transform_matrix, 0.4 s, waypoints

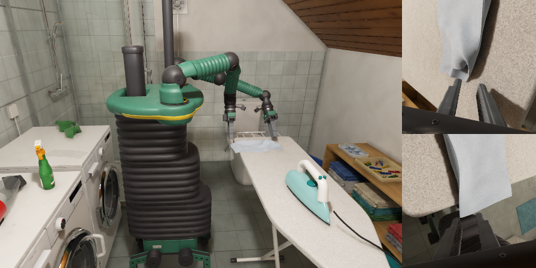R 380 77 918, 0 -39 -92, -3 -92 39, 26. L 648 88 919, 13 -58 -80, 2 81 -58, 28. Base. Camera 117 -1337 1524, 5 92 -38, 100 -6 0
right matrix: 1.000 -0.031 0.005 0.380 -0.026 -0.919 -0.392 0.077 0.016 0.392 -0.920 0.918; gripper: 0.026
left matrix: -0.991 0.019 0.134 0.648 -0.063 0.813 -0.579 0.088 -0.120 -0.583 -0.804 0.919; gripper: 0.028
base: 0.000 0.000 0.000

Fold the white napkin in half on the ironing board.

right matrix: 0.999 -0.032 0.009 0.381 -0.026 -0.919 -0.393 0.076 0.020 0.393 -0.919 0.964; gripper: 0.061
left matrix: -0.991 0.024 0.128 0.648 -0.035 0.899 -0.437 0.085 -0.126 -0.438 -0.890 0.966; gripper: 0.064
